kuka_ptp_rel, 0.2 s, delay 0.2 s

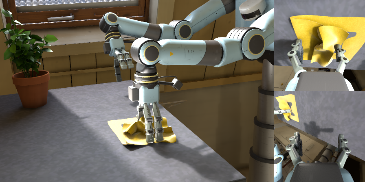R joints 59 -5 49 34 -104 8, 630 -57 87, -6 57 -82, 8 -81 -58, 104. L joints 61 6 38 3 -95 -3, 660 311 5, 3 1 -100, 4 -100 0, 95. Torso joints 461. Camera 909 1121 380, -26 -92 -28, -96 28 -5

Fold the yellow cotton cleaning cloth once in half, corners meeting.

R: PTP_REL {A1 0.05, A2 0.02, A3 -0.12, A4 0.01, A5 0.05, A6 -0.03}
L: PTP_REL {A1 -0.16, A2 -0.24, A3 0.10, A4 -0.12, A5 0.06, A6 0.19}
L: GRIP(103.8)
